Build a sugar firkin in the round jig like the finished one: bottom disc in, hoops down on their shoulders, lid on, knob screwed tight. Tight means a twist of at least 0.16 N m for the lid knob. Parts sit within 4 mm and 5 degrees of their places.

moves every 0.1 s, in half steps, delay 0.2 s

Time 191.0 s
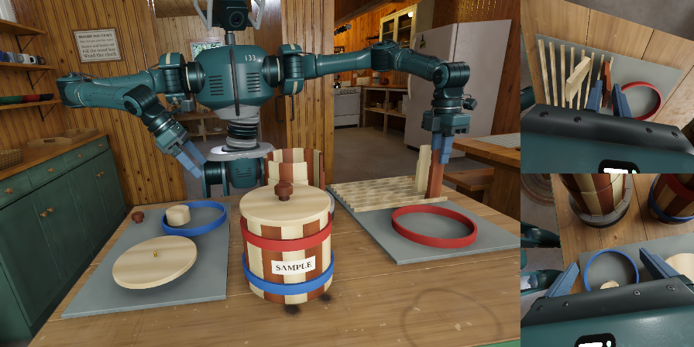C519 R458554424554584506510500401110e365499463 L616563430500600500511500401010e605491503

hold
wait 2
L500494500
L500488500
L499480498
L499476498
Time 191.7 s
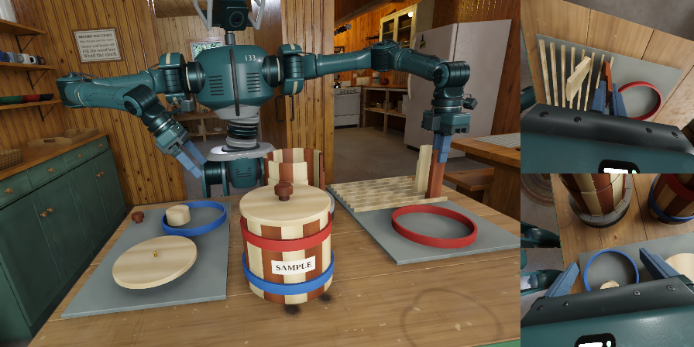C519 R458554424554584506510500401110e365499463 L616562430500600500511500401008e605491503

L500468500
L500462503500502500500
L487452502500512500500
L474452502500522500500
L466466497500530500500
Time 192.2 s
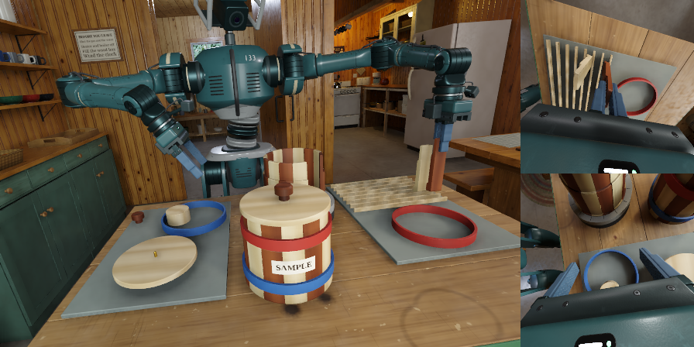C519 R458554424554584506510500401110e365499463 L615554430500600500510500400008e605489504

L462486495500536500500e496488495
R500500500 L460498492500538500500
L460498492500538500500
L461498494501538502500
L461500494501536502500
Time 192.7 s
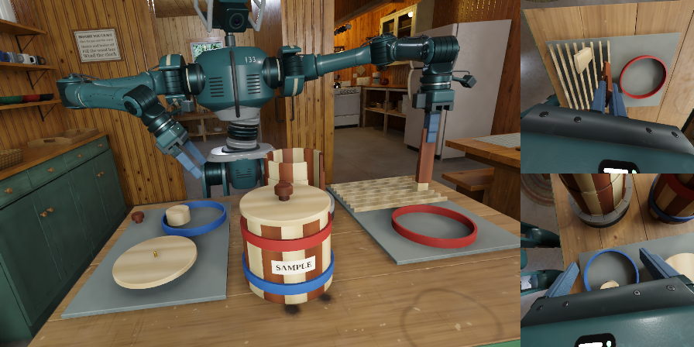C519 R458554424554584506510500401110e365500463 L605548429500600499476499403008e605486504

L460500489500536500500
L461500486500536500500
L462500485500538500500
L462500485500538500500
L464500484500536500500
